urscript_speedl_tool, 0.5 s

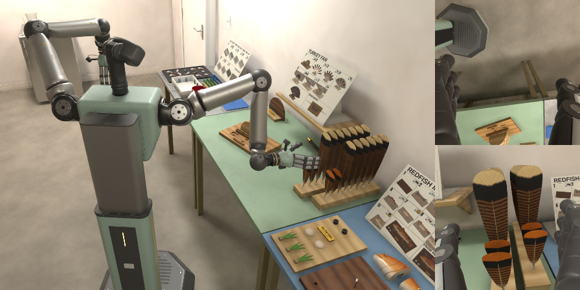R 409 858 1263, 96 0 29, 29 0 -96, 126, tips 0 -75 145, 23 74 147, 0 74 147, -23 74 147. L -556 715 1715, 0 100 0, -11 0 99, 126, tips 0 76 145, 23 -74 147, 0 -74 147, -23 -74 147. Base. Camera 1120, 1 54 84, 100 -1 0

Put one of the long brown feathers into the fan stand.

speedl(in_tool([0.000, 0.000, 0.000, 0.00, 0.00, 0.00]), a=5) # right
rq_move(0) # right
set_thumb([0.000, 0.000, 0.000]) # right
set_index([0.000, 0.000, 0.000]) # right
set_middle([0.000, 0.000, 0.000]) # right
set_ring([0.000, 0.000, 0.000]) # right
speedl(in_tool([0.000, 0.000, 0.000, 0.00, 0.00, 0.00]), a=5) # left
rq_move(0) # left
set_thumb([0.000, 0.000, 0.000]) # left
set_index([0.000, 0.000, 0.000]) # left
set_middle([0.000, 0.000, 0.000]) # left
set_ring([0.000, 0.000, 0.000]) # left
set_base([-0.059, -0.020, 0.154])
